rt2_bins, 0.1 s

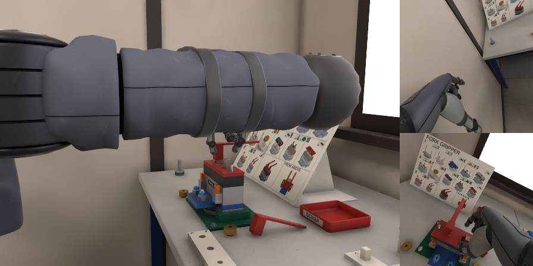R 573 -125 160, 15 21 -97, 82 -58 0, 23, tips 15 20 124, 15 73 125, 6 43 74, -10 40 66, -21 39 59. L 419 443 186, 0 0 -100, -100 0 0, 72, tips 15 12 123, 16 -105 124, 6 -44 74, -10 -40 66, -21 -39 60. Base. Camera -73 -542 308, 79 60 -15, 60 -80 0

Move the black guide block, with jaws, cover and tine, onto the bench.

0 128 128 128 128 128 128 129 128 119 127 129 137 127 127 138 147 127 130 144 129 126 138 128 128 128 128 128 128 64 128 128 128 128 128 128 128 128 128 128 128 128 128 128 128 128 128 128
